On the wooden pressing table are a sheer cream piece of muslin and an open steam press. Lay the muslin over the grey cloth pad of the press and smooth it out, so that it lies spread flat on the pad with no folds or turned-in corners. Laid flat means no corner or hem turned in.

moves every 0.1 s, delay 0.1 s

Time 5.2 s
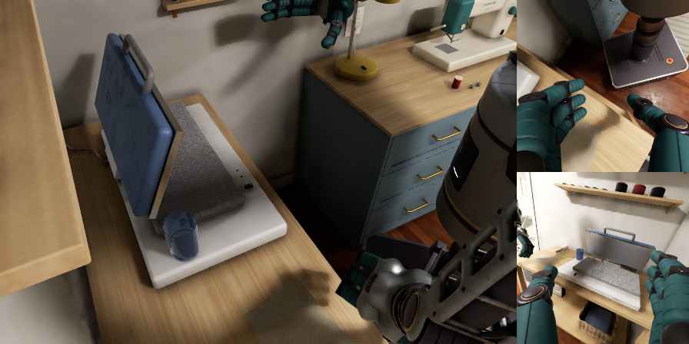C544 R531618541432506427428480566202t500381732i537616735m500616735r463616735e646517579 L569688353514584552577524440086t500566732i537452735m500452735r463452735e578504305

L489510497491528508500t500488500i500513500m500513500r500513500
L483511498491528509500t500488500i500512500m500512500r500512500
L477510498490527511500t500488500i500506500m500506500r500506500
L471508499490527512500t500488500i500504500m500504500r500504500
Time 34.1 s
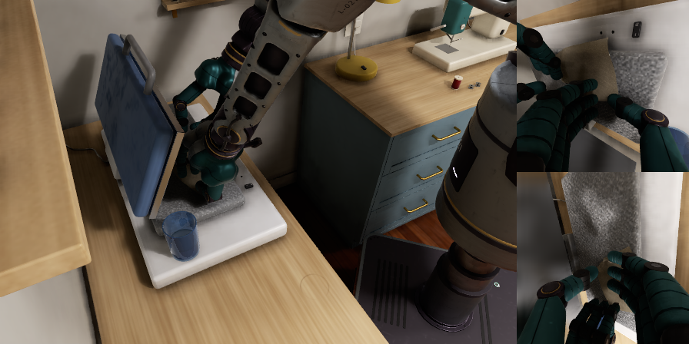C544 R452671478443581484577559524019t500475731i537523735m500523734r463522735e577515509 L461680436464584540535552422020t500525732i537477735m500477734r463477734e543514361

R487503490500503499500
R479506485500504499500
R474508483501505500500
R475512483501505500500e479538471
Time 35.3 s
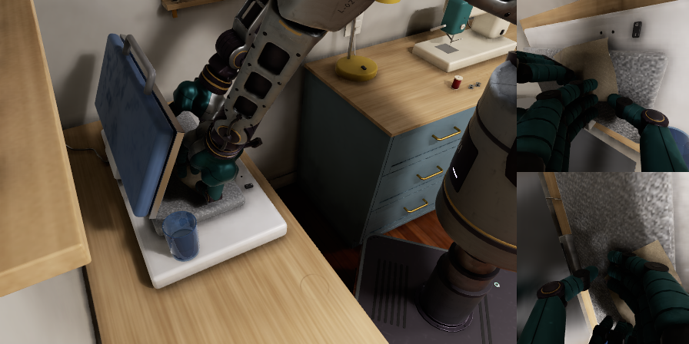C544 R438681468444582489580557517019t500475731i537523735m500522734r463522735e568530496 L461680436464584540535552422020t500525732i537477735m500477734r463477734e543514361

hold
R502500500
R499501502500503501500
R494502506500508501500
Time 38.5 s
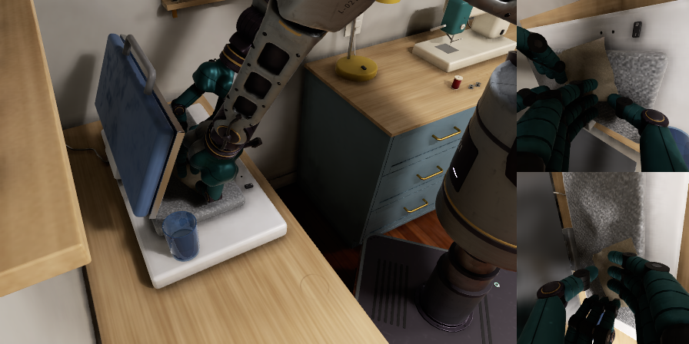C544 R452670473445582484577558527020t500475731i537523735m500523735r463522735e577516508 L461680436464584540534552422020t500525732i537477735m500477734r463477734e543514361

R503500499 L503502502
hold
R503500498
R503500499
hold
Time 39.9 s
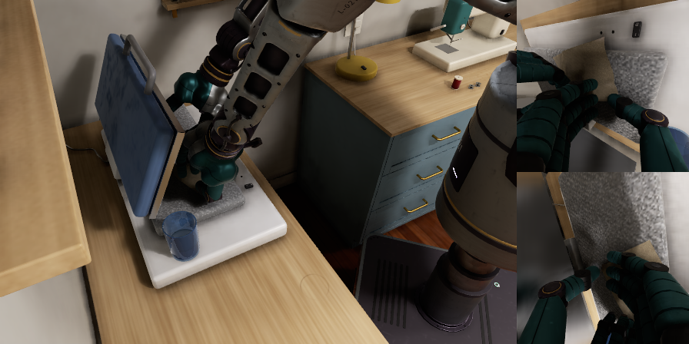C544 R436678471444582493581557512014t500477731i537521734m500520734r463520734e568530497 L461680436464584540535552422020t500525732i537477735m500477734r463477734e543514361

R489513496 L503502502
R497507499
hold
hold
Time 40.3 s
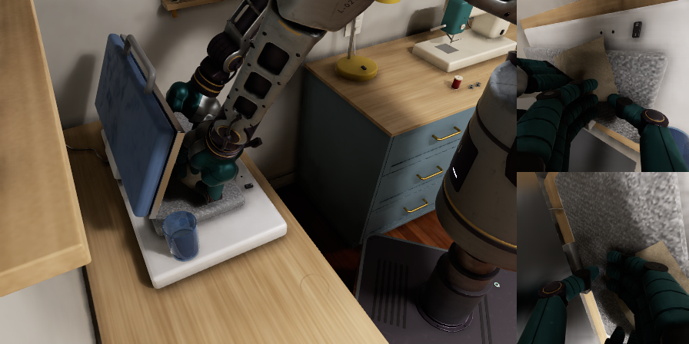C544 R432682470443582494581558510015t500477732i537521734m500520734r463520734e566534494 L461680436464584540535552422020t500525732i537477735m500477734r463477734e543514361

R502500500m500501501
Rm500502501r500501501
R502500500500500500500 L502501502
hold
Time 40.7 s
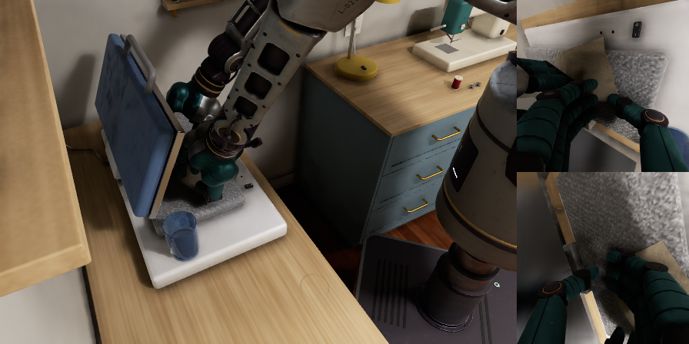C544 R432682470442582495581558510015t500477732i537521734m500520734r463520734e566534493 L461680436464584540534552422020t500525732i537477735m500477734r463477734e543514361

R502501500r500502501 L502502502
R501501501500503501500
R497501504500509501500m500502501
R494501505501513501500
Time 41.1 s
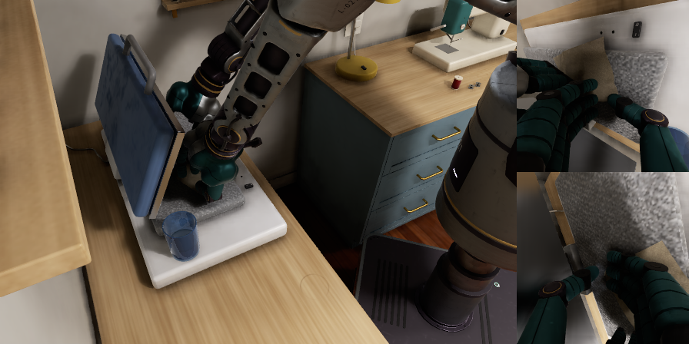C544 R432682471442581496581558507015t500477732i537521734m500520734r463520735e566534492 L461680436464584540535552422020t500525732i537477735m500477734r463477734e543514361

R493500506501515501500m500503501 L503502501
R494500507501516501500
R494500508502516501500
R495500507502516501500 L503502502
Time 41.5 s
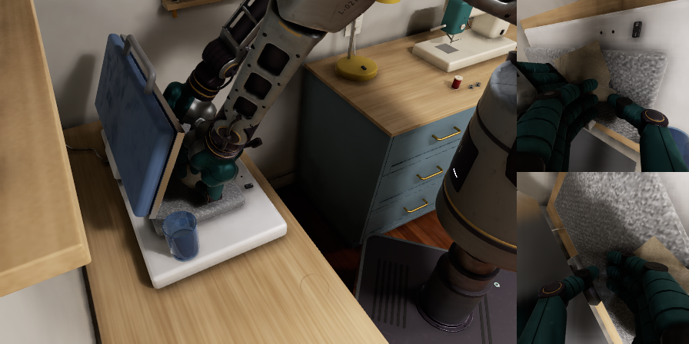C544 R428681474443581509580558487016t500477732i537520734m500521735r463521735e565535475 L461680436464584540534552422020t500525732i537477735m500477734r463477734e543514361

R495500506502516502500
R496500506502516502500r500502500
R495499507502515501500
R497499505502511501500
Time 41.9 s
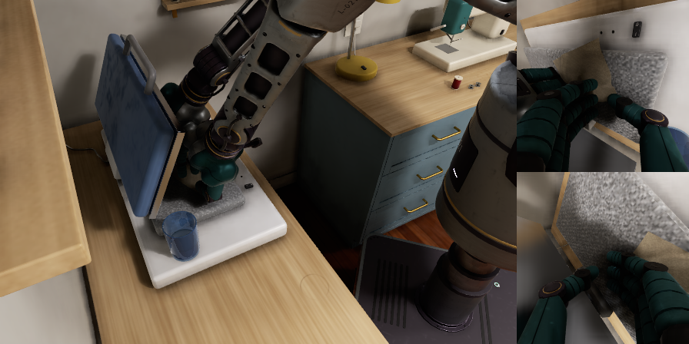C544 R426681476445581520576559472016t500477732i537520734m500521735r463521735e564538466 L461680436464584540534552422020t500525732i537477735m500477734r463477734e543514361

Rr500501500
R502500501r500499500
hold
Lt500506501
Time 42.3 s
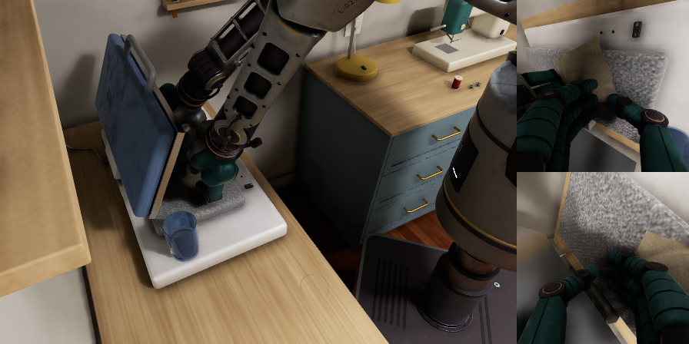C544 R425681478446580525574559468017t500477732i537520734m500521735r463521734e564541462 L461680436464584540534552422020t500525732i537477735m500477734r463477734e543514361

R504495502
R508487505500500500500
R514482505500495500500m500499500 Lt500506502
R522482502500487500500
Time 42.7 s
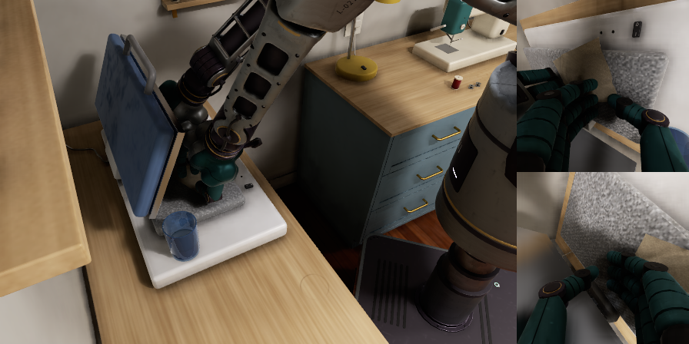C544 R426678479446580525573560468018t500477732i537520734m500522735r463521735e564538462 L461680437464584540534552422020t500525731i537477735m500477734r463477734e543514361

R529486498500481499500
R530490494500477498500
R530494490500476498500
R530497490500476498500 L502503502
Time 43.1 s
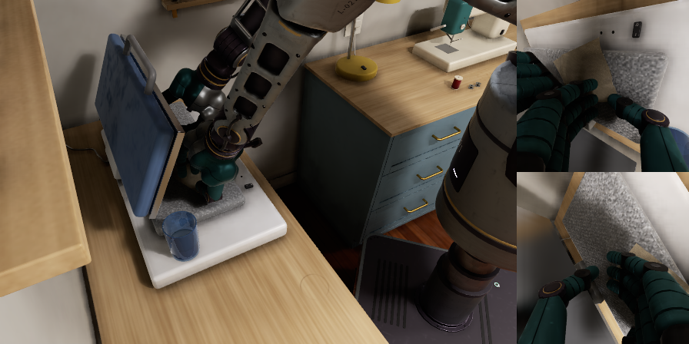C544 R439672478441580507580560493016t500477732i537520734m500521735r463521735e570519470 L461680437464584540534552422020t500525731i537477735m500477734r463477734e543514361

R530498489500476498500
R527498490499478498500 Lt500506503
R524498491499480498500e509520604 L503502501
R521498495499484498500
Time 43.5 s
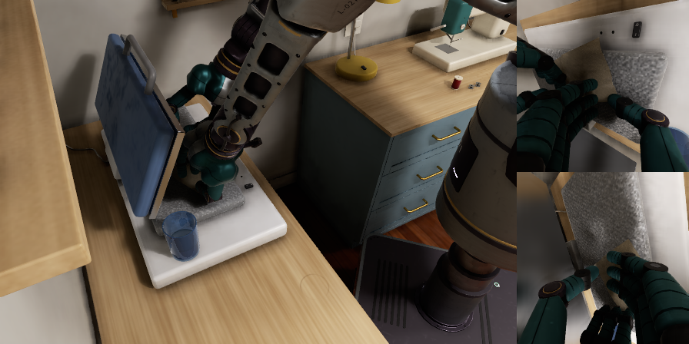C544 R448670472442581490579559518016t500477732i537520734m500521735r463521735e574513492 L461680437464584540535552422020t500525731i537477735m500477734r463477734e543514361

R519500501499488498500
R511499495497492499500
hold
R503501497 L502502501
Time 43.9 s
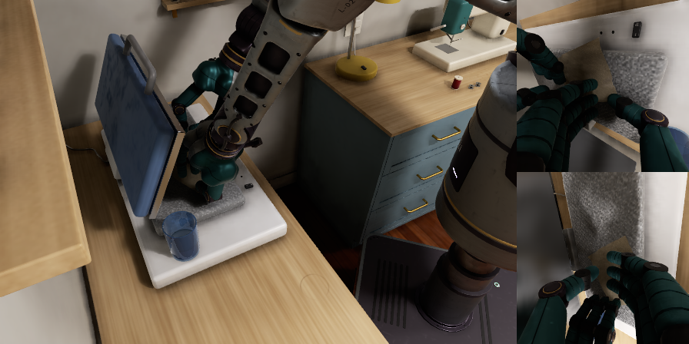C544 R452670473445582484578557527016t500477732i537520734m500521735r463521735e577517512 L461680436464584540534552422020t500525732i537477735m500477734r463477734e543514361

hold
R502501498t500498500i500502501m500502500r500502500 L503500502t500509502i500497499m500497500r500497500
R501504491 L507491503t500516502i500492500m500491500r500491500
R501510483i500502500 L514481503500500501500t500524501i500486500m500486500r500486500
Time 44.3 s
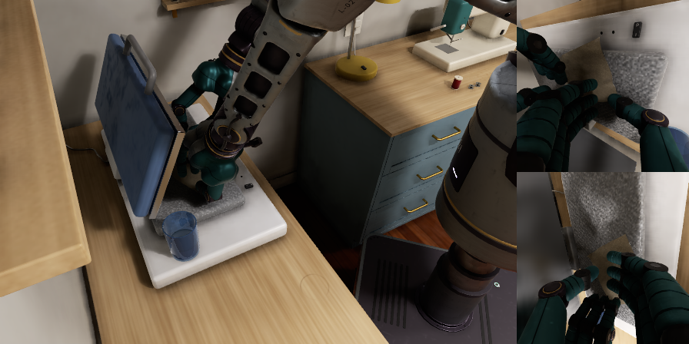C544 R452671472446582483578557527019t500476732i537522735m500522735r463522735e577519514 L462679437464584540535552422028t500530733i537474734m500474734r463474734e544513361

R501517476 L528475497500499502500t500526499i500483500m500484500r500483500
R501521476 L542476490500498502500t500510499i500488500m500488500
R502520485 L551478486500498502500t500500499
R503516494 L554480484500498502500
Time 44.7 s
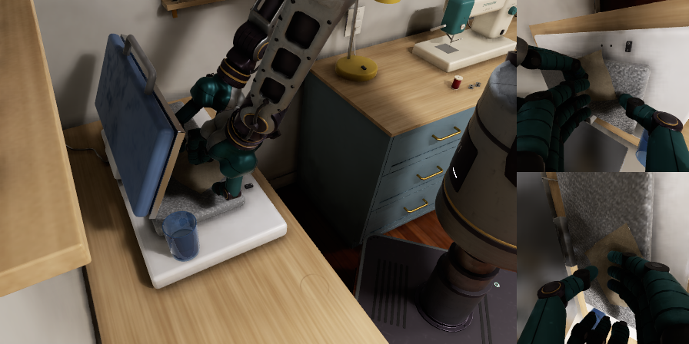C544 R452678463446582482578557526020t500475732i537522734m500523735r463523735e573521505 L474670434460583540535554423064t500550732i537458735m500459734r463458734e550502362

R503509500 L555480485500498502500
L555480485500498502500t500498500
L554481484500498501500
Ri500501501 L553482485500498501500
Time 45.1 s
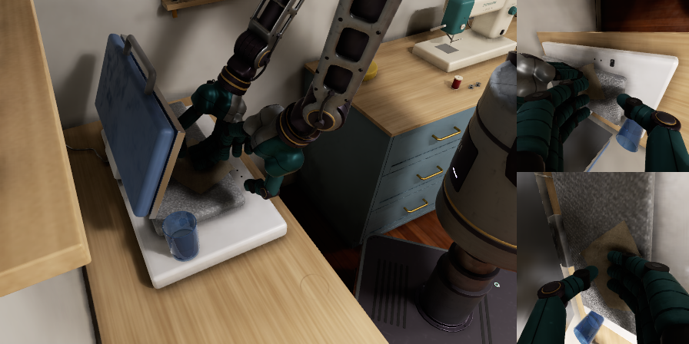C544 R452681463446582482578557527019t500475732i537522734m500522734r463522734e571523499 L499660425454580539535557425061t500546732i537458735m500457734r463457734e562485361

L550483486500498501500e515487485
Rm500502500 L546484488500498501500
Ri500502501 L535487491
Rr500502501 L524492495
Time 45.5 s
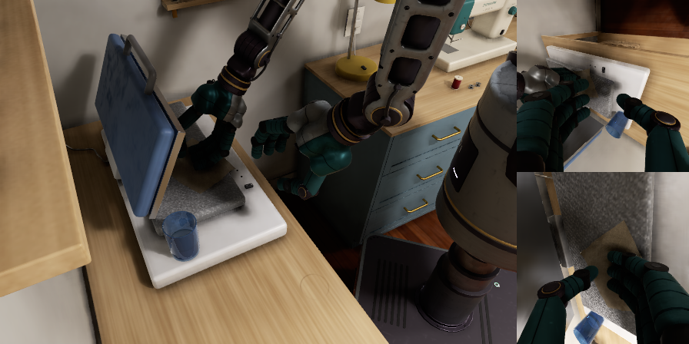C544 R452681463446582483578557527019t500475732i537522734m500522734r463522734e571523499 L517653419451578538536558427060t500546732i537458735m500457734r463457734e570477358

L512496499500500499500
hold
Rm500502501
hold
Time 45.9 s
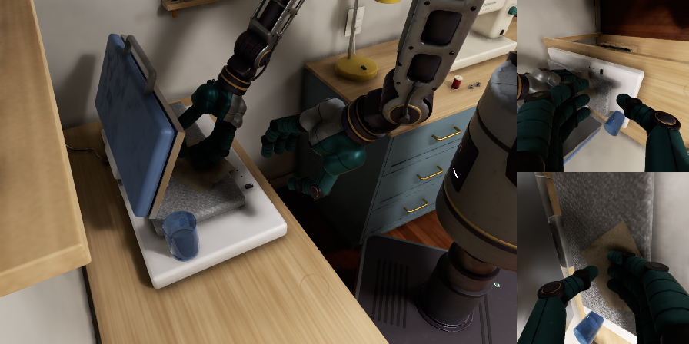C544 R452681463446582483578557527020t500475732i537522735m500523734r463522734e571523499 L520653418451579538536558427060t500546732i537458735m500457734r463457734e571476357

hold
Ri500502501
hold
Ri500502500 L502499503
R503501499
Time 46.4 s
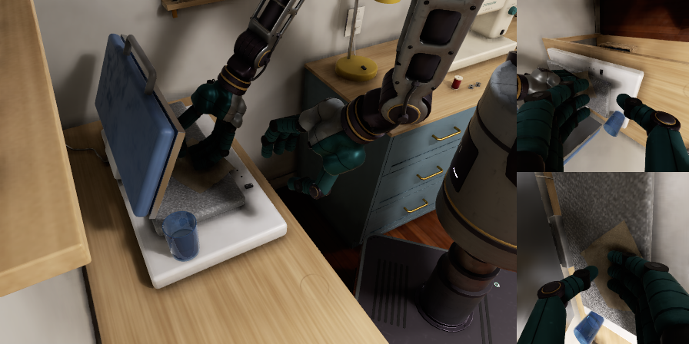C544 R452681463446582483578557527020t500475732i537522735m500523735r463523735e571523499 L520653418451579538536558427060t500546732i537458735m500457734r463457734e572476357

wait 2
Rm500501501
Rr500502501
R502500499500501501500
R497501501500505501500r500502500
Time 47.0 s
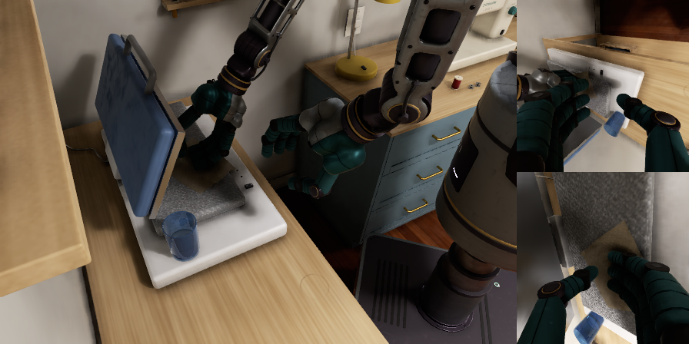C544 R452681463446582483578557527020t500475732i537523734m500523735r463523735e571523499 L520653419451579538536558427060t500546732i537458735m500457734r463457734e571476357

R492501503500510501500m500501500r500502500
R489500505501513501500
R488500506501514501500 L501499501
R487500506501514501500
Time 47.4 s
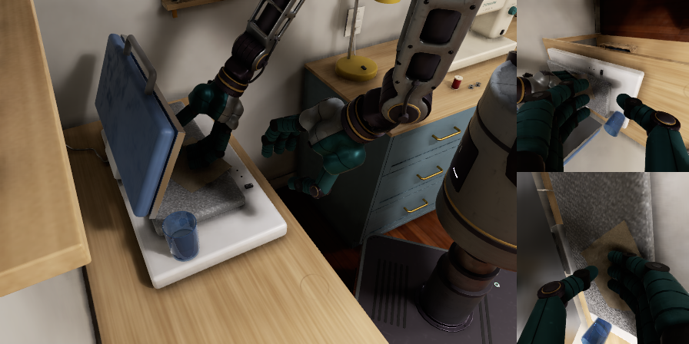C544 R447681465443582490580558515020t500475732i537523734m500523735r463523734e569522482 L520653419451579538536558427060t500546732i537458735m500457734r463457734e571476357

R487499506501514501500i500502501
R488499505501513501500
R490499504502511501500
R495500502502507501500r500499500
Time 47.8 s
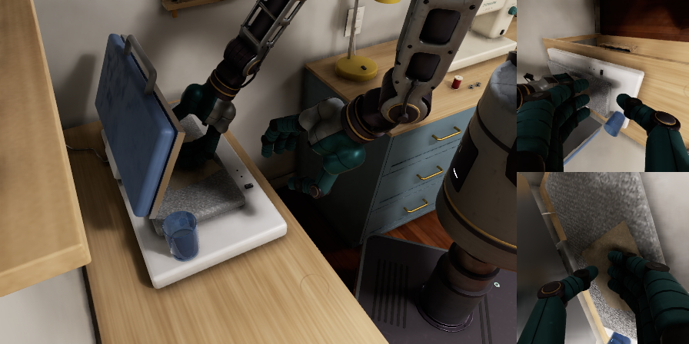C544 R442681468443582499582557501020t500475732i537523735m500523735r463524735e568524473 L520652419451579538536558427060t500546732i537458735m500457734r463457734e572476357

L502499502
Rm500500499
Rm500499500
R503500501t500502500i500498500m500498500r500498500
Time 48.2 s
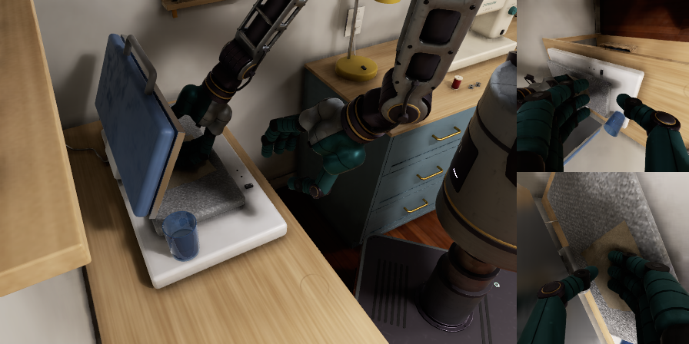C544 R440681468442582504582558497020t500475732i537523735m500523734r463523734e568525467 L520652419451579538536558427060t500546732i537458735m500457734r463457734e572476357

R507500502t500504499m500499500r500499500
R509497503t500501500i500498500m500498500r500498500
R505488504500502501500m500499500
R497482506500507501500
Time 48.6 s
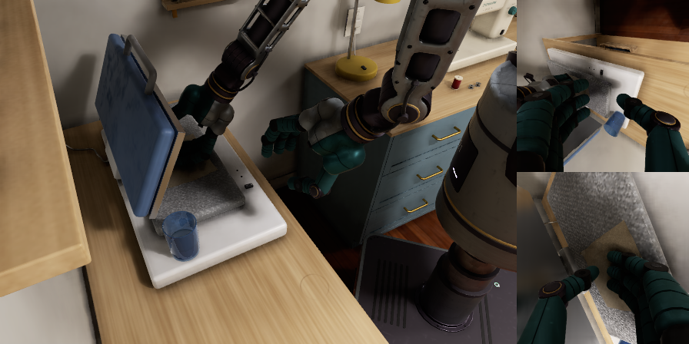C544 R442680469442581504581558497016t500477732i537521735m500521734r463521734e569523464 L520653419451579538536558427060t500546732i537458735m500457734r463457734e572476357

R487488513500516500500
R478498518500522500500
R475504521501526500500
R476503520501526501500
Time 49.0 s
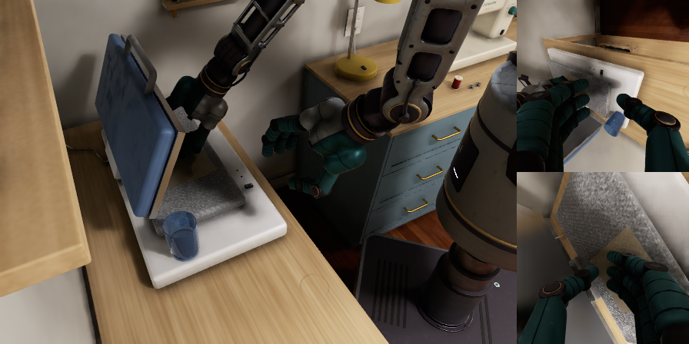C544 R436676474444581515579558481016t500477732i537521735m500521734r463521734e568526462 L520652419451579538536558427060t500546732i537458735m500457734r463457734e572476357

R481500516501521502500e488554495
R487499513501515502500e490549501
R494499509501509503500
hold
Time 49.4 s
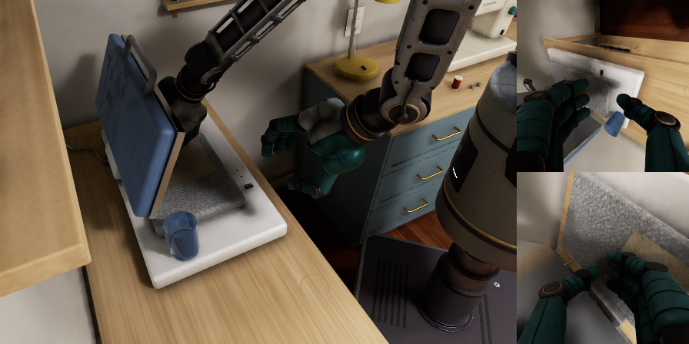C544 R427678482452582532569558456016t500477732i537521735m500521734r463521734e564542460 L520652419451579538536558427060t500546732i537458735m500457734r463457734e571476357

hold
hold
hold
R502499501
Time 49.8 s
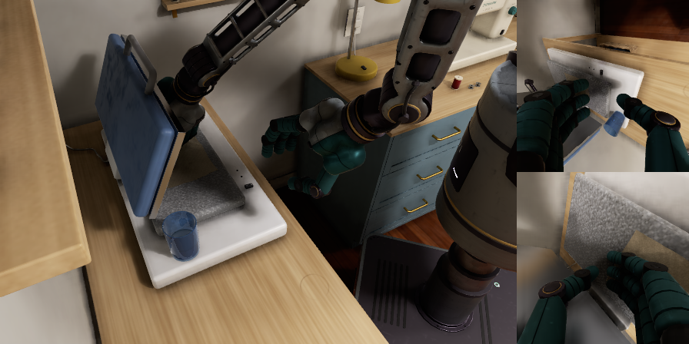C544 R426678483451580533567559456016t500477732i537521735m500521734r463521734e564541459 L520652419451579538536558427060t500546732i537458735m500457734r463457734e571476357

R502499502
R501498503
hold
hold
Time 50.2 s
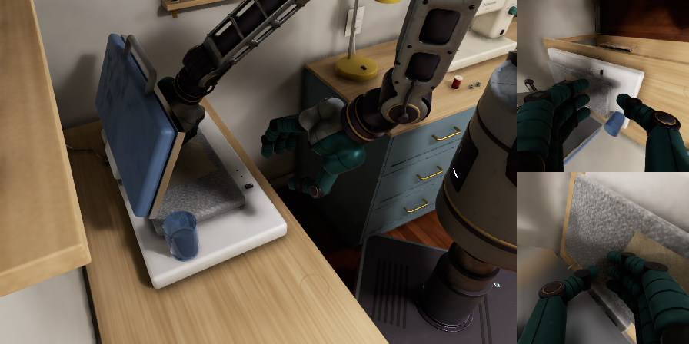C544 R426678483451580534567560456016t500477732i537521735m500521734r463521734e564542459 L520653419451579538536558427060t500546732i537458735m500457734r463457734e571476357

hold
R500499500500500500500
R493502503500501499500
R488504505499502499500
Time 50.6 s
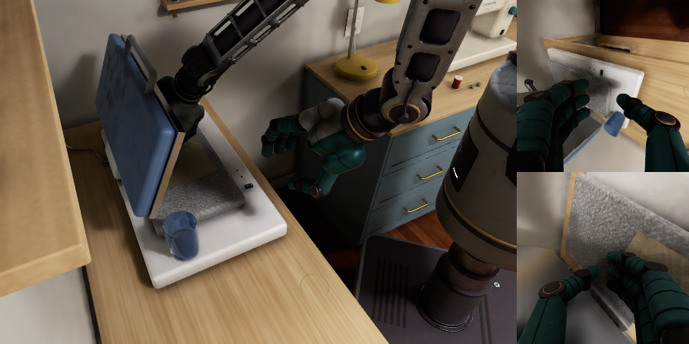C544 R424678484452581534567559456016t500477732i537521735m500521734r463521734e563544461 L520652419451579538536558427060t500546732i537458735m500457734r463457734e571476357

R489504506499502500500
R493503505500501501500
R496501502 L502499501
R498500500
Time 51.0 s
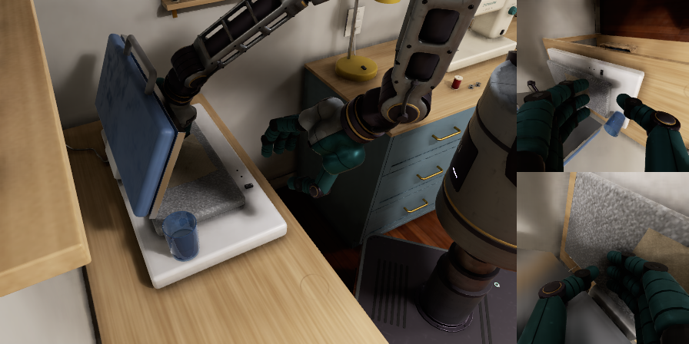C544 R420681486453581534566559454016t500477732i537521735m500521734r463521734e562553464 L520652419451579538536558427060t500546732i537458735m500457734r463457734e571476357

R499500500500500500500
R501500500
R502500499
R502500499
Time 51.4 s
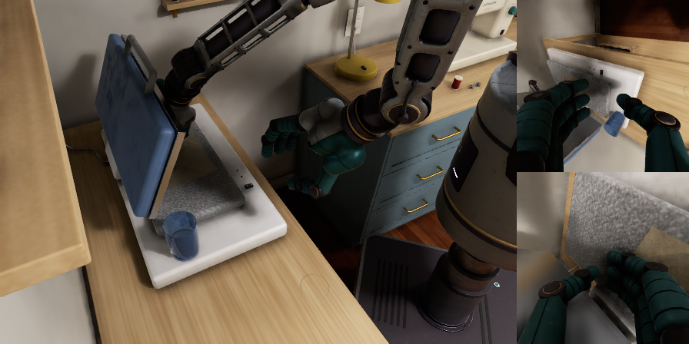C544 R419681486452581534566559453016t500477732i537521735m500521734r463521734e562554464 L520653419451579538536558427060t500546732i537458735m500457734r463457734e571476357

hold
R503500499
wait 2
R506492501
R510484503501499499500i500502501e500504507
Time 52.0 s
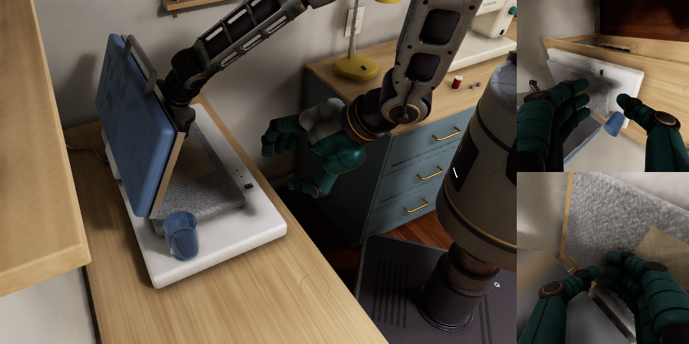C544 R419682486452581534566559453016t500477732i537520734m500520734r463520734e562553464 L520653419451579538536558427060t500546732i537458735m500457734r463457734e571476357

R515480502501493500500r500501500e500485512
R522484501500488499500e503476513
R527489498500484499500i500500499e505473514
R530489497500481499500e506472518
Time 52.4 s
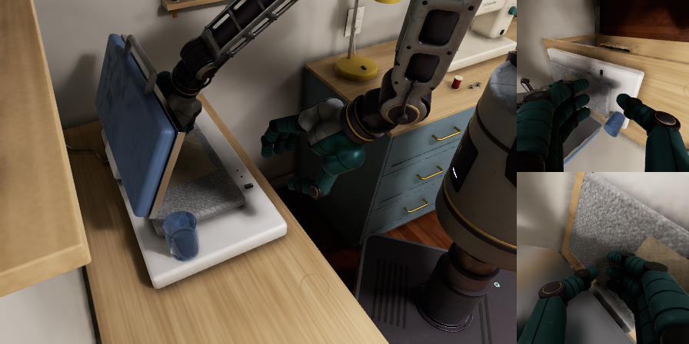C544 R425676487449581530570559460016t500476732i537521735m500520734r463521734e564539467 L520653419452579538536558427060t500546732i537458735m500457734r463457734e572476357

R533490496500478498500
R535492496500477498500
R535492496500477498500i500500501
R535494494500477498500
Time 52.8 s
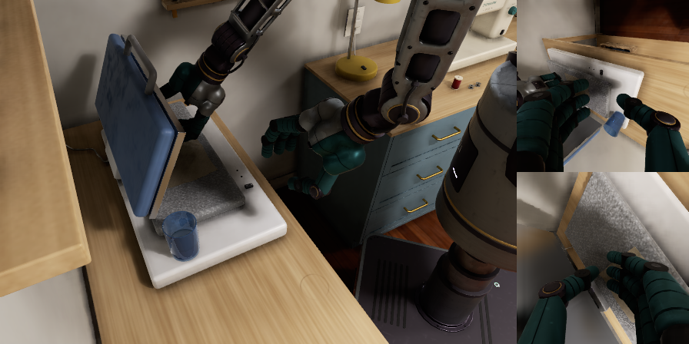C544 R439671485442580511579559486016t500476732i537521734m500520734r463521734e570517473 L520653419451579538536558427060t500546732i537458735m500457734r463457734e572476357

R532495494500480498500
R527498494500484498500
R519501495500489498500
R513504496499494498500
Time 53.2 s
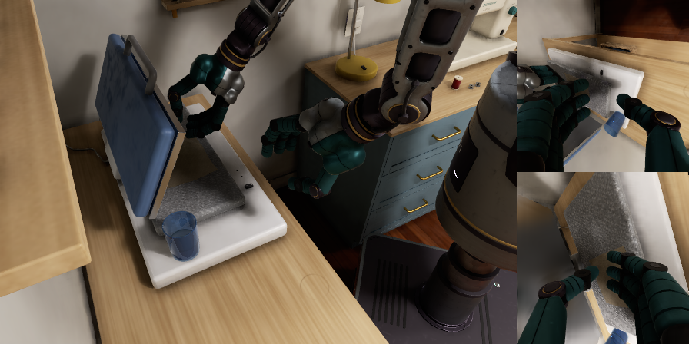C544 R449667484441581497580559508016t500476732i537521735m500520734r463521734e575509485 L520653419451579538536558427060t500546732i537458735m500457734r463457734e572476357

hold
R506504497
hold
hold
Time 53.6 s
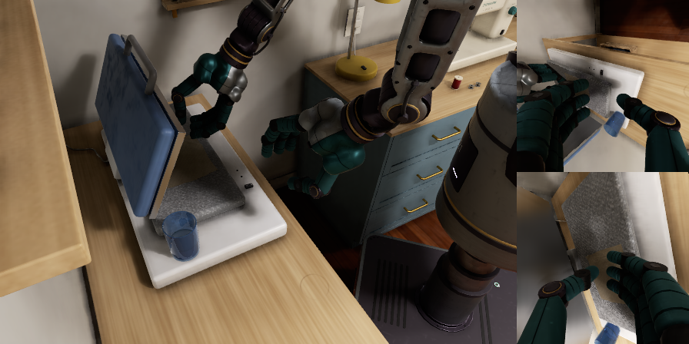C544 R450668483442581495581558510016t500476732i537521735m500520734r463521734e575510490 L520653419451579538536558427060t500546732i537458735m500457734r463457734e572476357

R504501499
R505501498
R505502497
hold
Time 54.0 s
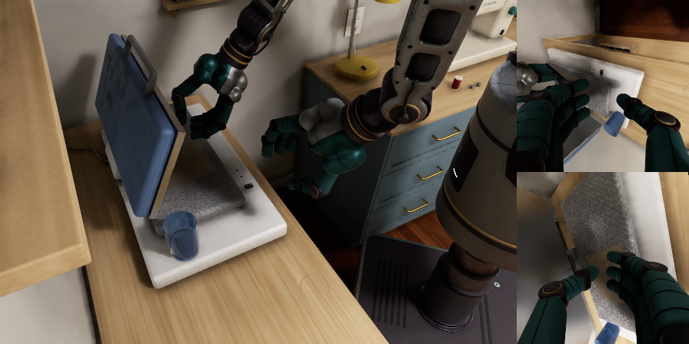C544 R451668483442582495581558510016t500476732i537521735m500520734r463521734e575510492 L520653419451579538536558427060t500546732i537458735m500457734r463457734e572476357

hold
hold
hold
R498504495500504500500
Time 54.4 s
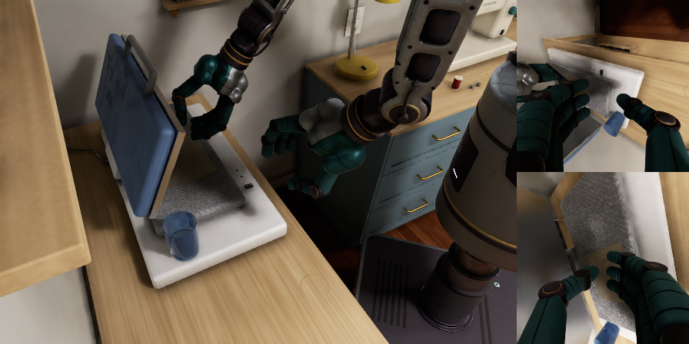C544 R451669482442582494581558510016t500476732i537521735m500520734r463521734e575510491 L520653419451579538536558427060t500546732i537458735m500457734r463457734e572476357

R490509491500510500500
R481514484501515499500
R475515483501518499500
R474516483501519500500e481546454
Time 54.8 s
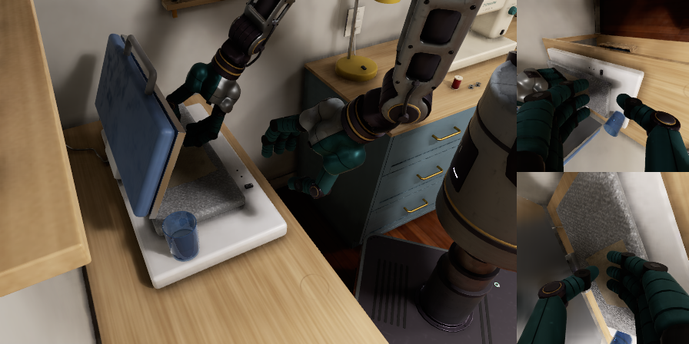C544 R445673478444583503583556497016t500476732i537521735m500520734r463521734e572515482 L520653419451579538536558427060t500546732i537458735m500457734r463457734e572476357

R478517485501517501500e483549456
R486516489501510502500
R494514495
R499507499501500502500 L502498503
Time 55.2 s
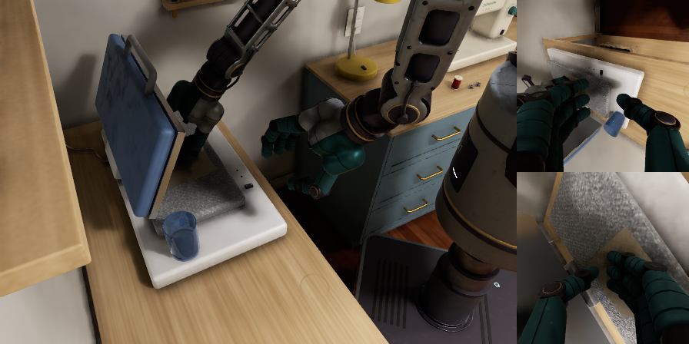C544 R436681474446583514581555481016t500476732i537521735m500520734r463521734e566530468 L520653419451579538536558427060t500546732i537458735m500457734r463457734e572476357

R501501499
hold
L501499501
R502501500i500502500r500501501
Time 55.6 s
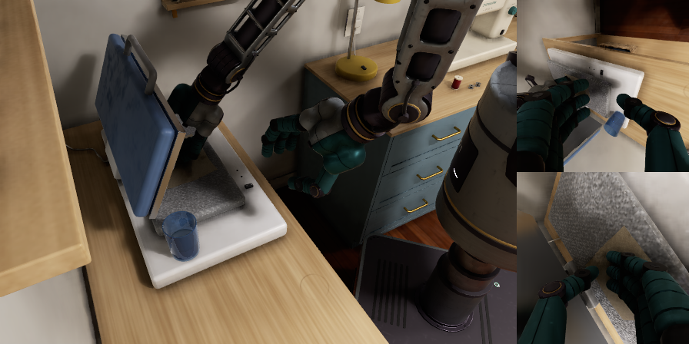C544 R435682473445583514581556481016t500476732i537520735m500520734r463520734e566530466 L520652419451579538536558427060t500546732i537458735m500457734r463457734e572476357

R502500500m500501501 L501499501
hold
Rm500502501
hold
R505501502
R508500503i500502501
